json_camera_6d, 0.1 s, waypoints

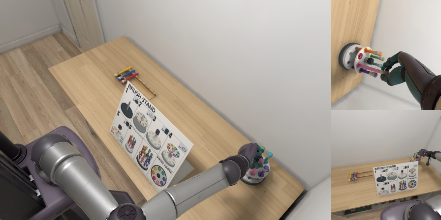R 356 196 887, 81 41 43, 6 -77 63, 11, tips 15 33 124, 23 57 126, 7 60 125, -10 43 56, -22 42 51. Base. Camera 1836, 0 -62 -79
{"arm": {"position": [0.356, 0.196, 0.887], "rotation": [-0.589, 0.486, 0.646, 0.056, -0.773, 0.632], "gripper": 0.011, "thumb": [0.015, 0.033, 0.124], "index": [0.023, 0.057, 0.126], "middle": [0.007, 0.060, 0.125], "ring": [-0.010, 0.043, 0.056], "little": [-0.022, 0.042, 0.051]}, "base": [0.000, 0.000, 0.000]}

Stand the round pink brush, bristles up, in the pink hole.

{"arm": {"position": [0.356, 0.204, 0.898], "rotation": [-0.580, 0.492, 0.649, 0.056, -0.771, 0.635], "gripper": 0.000, "thumb": [0.016, 0.045, 0.121], "index": [0.022, 0.052, 0.123], "middle": [0.006, 0.054, 0.123], "ring": [-0.010, 0.043, 0.056], "little": [-0.022, 0.042, 0.051]}, "base": [0.000, 0.000, 0.000]}
